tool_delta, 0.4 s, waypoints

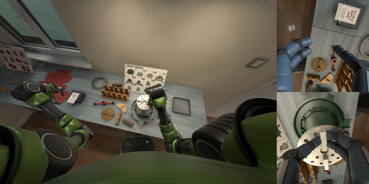R 94 657 307, -8 99 -9, -21 -10 -97, 6, tips 0 -10 145, 12 13 146, -12 13 147. L -561 595 303, -17 99 2, 8 0 100, 44, tips 0 31 145, 12 -29 146, -12 -30 147. Base. Head -6 59. Camera 908, 0 86 51, 100 0 0

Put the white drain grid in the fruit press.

R501499512500498500494t500523488i500482492m500479491 L499500500500500500499t500500500i500500500m500500500 B500500500
